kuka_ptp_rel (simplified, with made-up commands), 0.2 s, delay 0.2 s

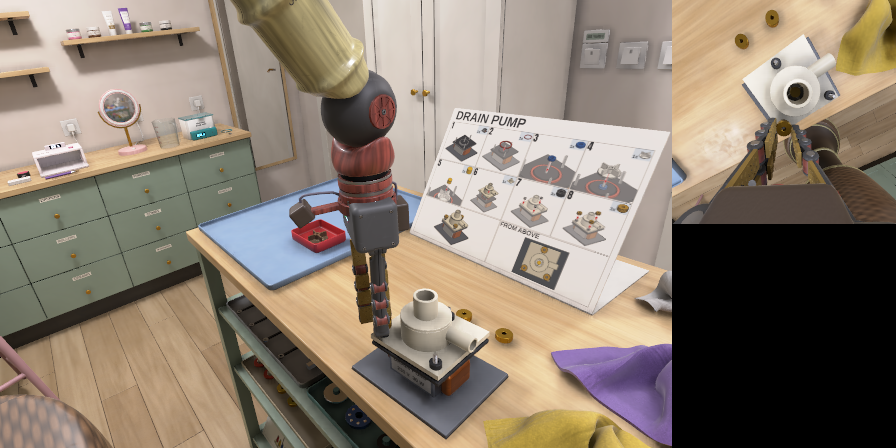R joints 3 9 34 102 0 35 27, 527 -23 102, 1 0 -100, -50 -87 0, 22. Torso joints 255. Camera 209 -385 466, 54 73 -42, 77 -63 -11

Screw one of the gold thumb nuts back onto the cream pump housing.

PTP_REL {A1 -0.07, A2 0.13, A3 -0.04, A4 -0.17, A5 0.02, A6 0.16, A7 11.41}
GRIP(32.0)
